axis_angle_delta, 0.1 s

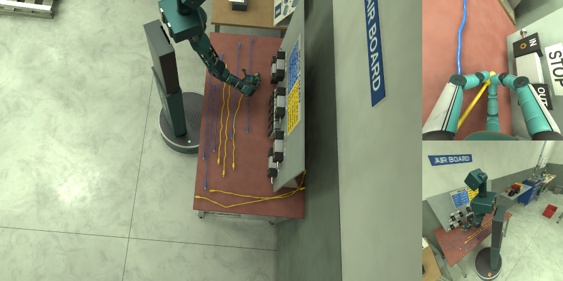R 490 -144 36, 82 31 -48, 53 -73 43, 5, tips 0 -15 152, 3 2 147, -12 7 151. Base. Camera -346 -1001 2122, 15 26 -95, 90 -43 3

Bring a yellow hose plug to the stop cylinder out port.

position: -0.2 -0.3 0.8; rotation: 0.00 0.00 -1.00 6.3; gripper: 0.0; thumb: 0.0 0.9 -0.4; index: -0.1 0.0 -0.1; middle: 1.0 -0.6 -0.6
